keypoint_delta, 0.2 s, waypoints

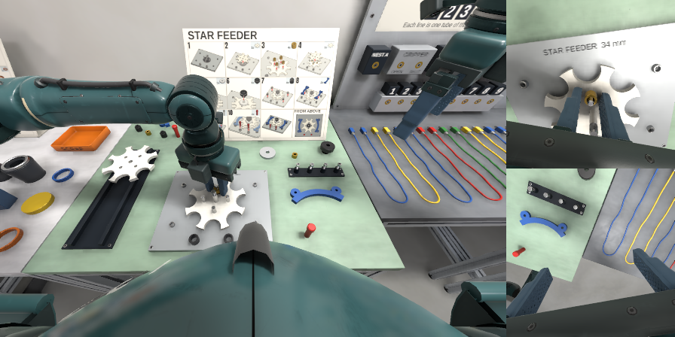R 285 170 264, -1 100 2, 82 0 57, 110. L -84 340 239, 0 100 0, 94 0 -34, 25. Base. Head 0 49. Camera 377, 0 75 66, 100 0 0

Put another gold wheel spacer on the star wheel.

R500500500 L500495501500499499500499499 E499500
